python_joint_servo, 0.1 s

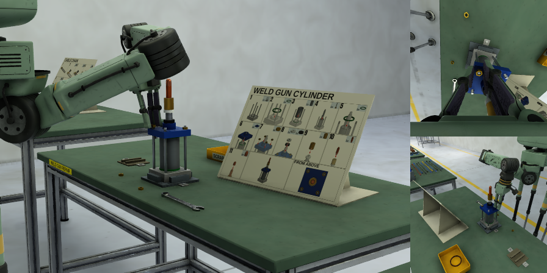R joints 44 112 -73 116 -70 99 -29, 626 109 173, 11 -11 -99, 96 26 8, 19. Torso joints 570. Base. Camera -193 -1353 408, 56 81 -17, 82 -57 0
arm.servo_j([0.770, 1.956, -1.276, 2.032, -1.228, 1.723, -0.506])
arm.gripper.move(0.019)
torso.move(0.570)
base.move(0.000, 0.000, 0.000)

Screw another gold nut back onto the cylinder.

arm.servo_j([0.767, 1.938, -1.266, 2.032, -1.238, 1.739, -0.627])
arm.gripper.move(0.028)
